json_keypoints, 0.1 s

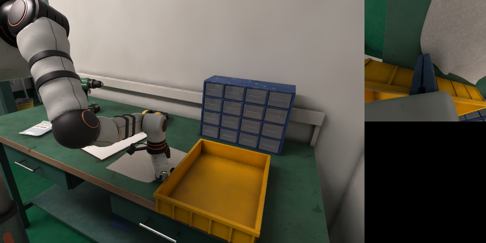R 266 -361 846, 5 -1 -100, 72 69 3, 2. Camera -260 -701 1329, 83 40 -39, 45 -89 4
{"arm": {"points": [260.0, -359.9, 966.3, 258.5, -368.8, 846.1, 274.1, -354.0, 846.8]}}

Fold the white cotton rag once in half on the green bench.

{"arm": {"points": [283.5, -355.4, 995.5, 280.5, -362.6, 875.4, 296.2, -350.1, 875.9]}}
